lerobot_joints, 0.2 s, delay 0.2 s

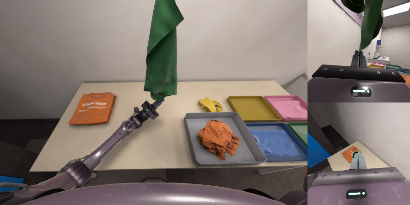R joints 119 41 -65 90 -70 19 -77, 543 -39 739, 49 72 -49, 83 -56 0, 2. L joints 17 15 -40 71 -10 47 20, 569 -49 264, 48 -75 45, -84 -55 -2, 2. Torso joints 850. Base. Head 0 50. Camera 133 -1 762, 64 0 -77, 0 -100 0
{"right_j1.pos": 118.6, "right_j2.pos": 41.0, "right_j3.pos": -64.5, "right_j4.pos": 89.5, "right_j5.pos": -70.3, "right_j6.pos": 19.2, "right_j7.pos": -76.7, "right_grip.pos": 2, "left_j1.pos": 17.5, "left_j2.pos": 14.5, "left_j3.pos": -39.8, "left_j4.pos": 70.5, "left_j5.pos": -10.2, "left_j6.pos": 47.1, "left_j7.pos": 20.4, "left_grip.pos": 2, "t1.pos": 850.3, "forward.pos": 0.0, "left.pos": 0.0, "turn_left.pos": 0.0, "pan.pos": 0.1, "tilt.pos": 50.1}

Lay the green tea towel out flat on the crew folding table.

{"right_j1.pos": 113.7, "right_j2.pos": 47.6, "right_j3.pos": -62.9, "right_j4.pos": 95.3, "right_j5.pos": -67.8, "right_j6.pos": 20.6, "right_j7.pos": -78.4, "right_grip.pos": 3, "left_j1.pos": 15.3, "left_j2.pos": 29.3, "left_j3.pos": -36.1, "left_j4.pos": 82.4, "left_j5.pos": -15.0, "left_j6.pos": 39.3, "left_j7.pos": 24.1, "left_grip.pos": 0, "t1.pos": 850.3, "forward.pos": 0.0, "left.pos": 0.2, "turn_left.pos": 0.0, "pan.pos": 0.0, "tilt.pos": 50.1}
